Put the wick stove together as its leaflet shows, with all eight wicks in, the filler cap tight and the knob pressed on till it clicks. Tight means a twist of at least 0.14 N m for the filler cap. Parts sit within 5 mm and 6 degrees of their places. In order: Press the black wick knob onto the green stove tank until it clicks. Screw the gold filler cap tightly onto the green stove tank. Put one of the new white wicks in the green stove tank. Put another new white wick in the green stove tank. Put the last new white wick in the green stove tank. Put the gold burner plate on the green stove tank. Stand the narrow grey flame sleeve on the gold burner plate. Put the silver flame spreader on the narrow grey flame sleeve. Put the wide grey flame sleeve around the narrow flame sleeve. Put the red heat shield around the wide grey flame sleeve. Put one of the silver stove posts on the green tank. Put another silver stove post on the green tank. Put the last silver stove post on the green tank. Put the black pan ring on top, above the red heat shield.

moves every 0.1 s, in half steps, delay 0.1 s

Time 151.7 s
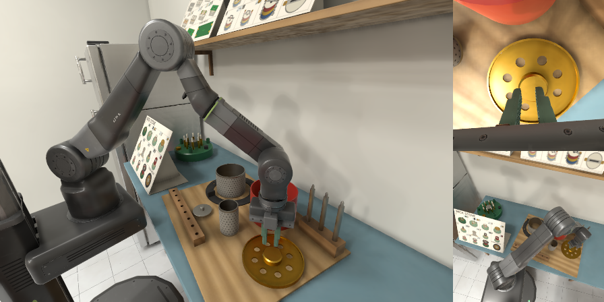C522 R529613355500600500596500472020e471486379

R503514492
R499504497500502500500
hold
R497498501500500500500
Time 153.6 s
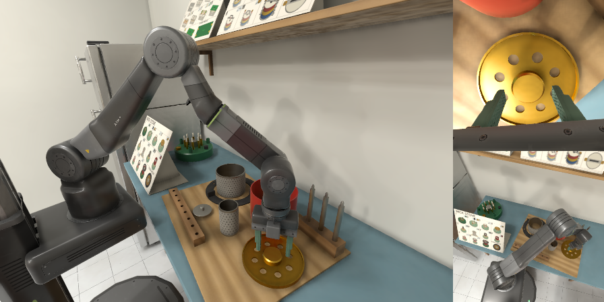C522 R530615354500600501596500471068e472489378

R499528504
R497526501
R498516499
hold
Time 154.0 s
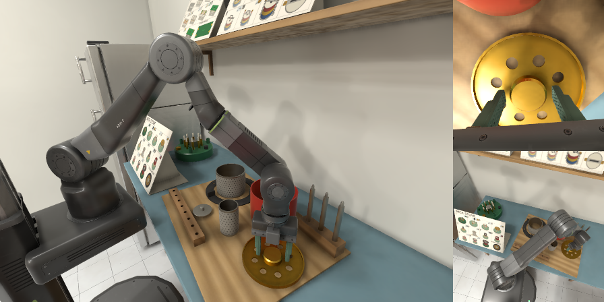C522 R530621354500600501596500471068e475492378

hold
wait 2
R497498501
R497498503
hold
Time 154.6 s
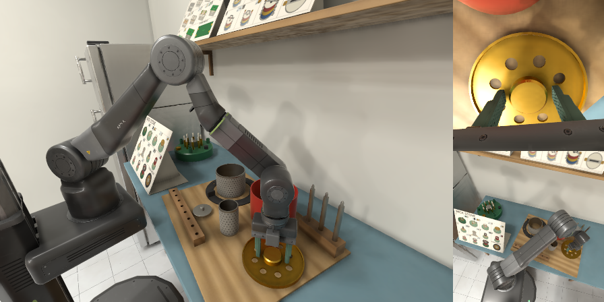C522 R530622354500600501596500471068e475492378

R497498503
hold
hold
R498498499498500499478
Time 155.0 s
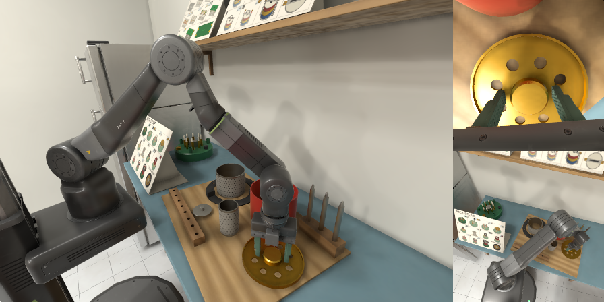C522 R530622355500600501596500471068e475492379

hold
R497498501500500500500
hold
hold
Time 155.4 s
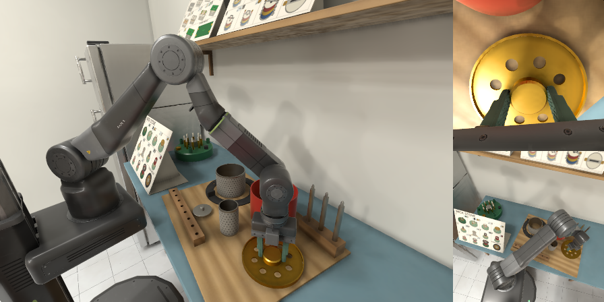C522 R530622355501600500596499471053e475492379

hold
R497492501500500500491
R496474501
R496450499
R490422499
R480404502
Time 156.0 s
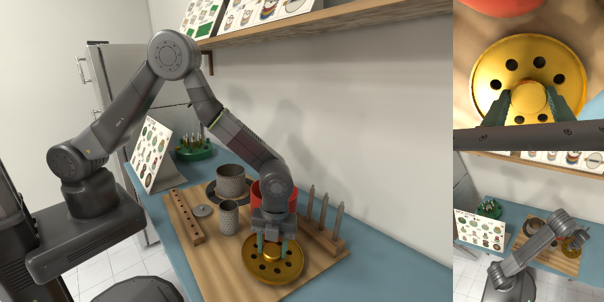C522 R529615354500600500596500471053e470485379

R468398508
R454406518
R443420538
R439438558
